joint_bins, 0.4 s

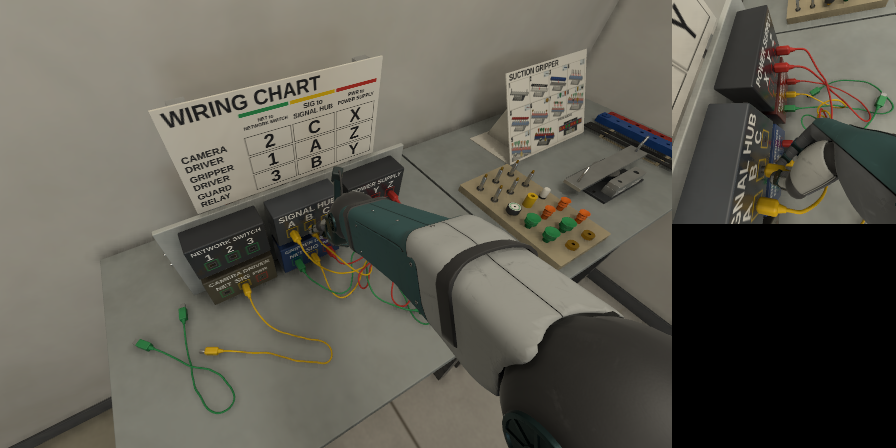R joints -73 26 98 25 118, 226 618 161, -32 77 -55, 67 -22 -71, 0, tips 14 37 123, 16 58 125, 7 45 64. Torso joints 598. Base. Head 53 49. Camera -13 234 698, 40 53 -75, 79 -61 0

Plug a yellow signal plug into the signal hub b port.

127 129 127 128 133 0 128 128 128 128 128 128 128 128 128 128 128 128 128 128 128
